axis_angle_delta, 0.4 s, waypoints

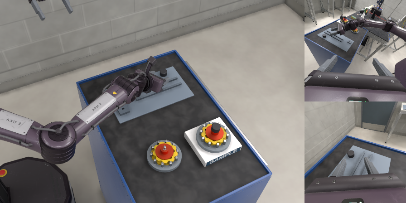R 731 -80 58, 65 52 -55, 62 -78 0, 56. L 411 162 269, 24 -81 -54, -87 -43 26, 110. Base. Camera 375 -960 1055, 22 60 -77, 94 -34 1

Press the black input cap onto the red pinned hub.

right position: 2.3 4.1 -0.9; rotation: 0.03 -0.15 0.99 3.4
left position: 0.0 0.1 0.0; rotation: -0.02 -0.98 -0.20 0.1
base: 0.0 0.0 0.0
